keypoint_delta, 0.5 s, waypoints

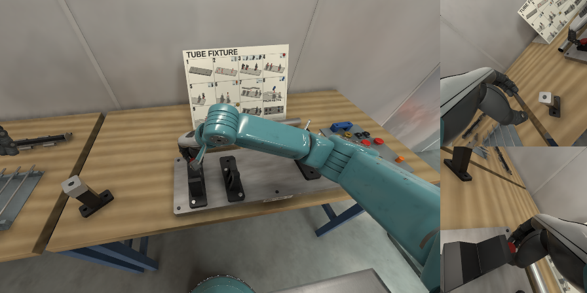R -84 422 318, 1 100 0, -76 1 65, 22, tips 15 27 124, 21 64 126, 4 64 125. L -409 240 175, 0 100 0, 0 0 -100, 47, tips 15 -16 125, 24 -77 126, 6 -78 125. Base. Camera 1338, 0 75 67, 100 0 0

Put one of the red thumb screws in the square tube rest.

R500501500512499506490500494t500497500i499503501m500503500 L501500501499500494499500503t500501500i500500500m500500500 B500500499
